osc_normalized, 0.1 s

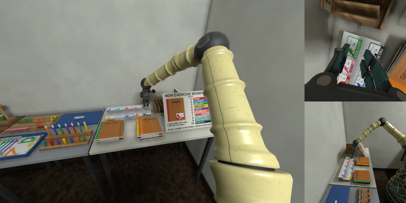R 910 -409 133, 37 -13 -92, -87 31 -39, 39. Base. Head -29 28. Camera 130 -44 607, 77 -43 -47, -48 -88 0

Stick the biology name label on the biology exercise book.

[0.007, -0.014, -0.027, 0.000, 0.000, 0.000, 0.30, 0.000, 0.000, 0.000, 0.000, 0.000]
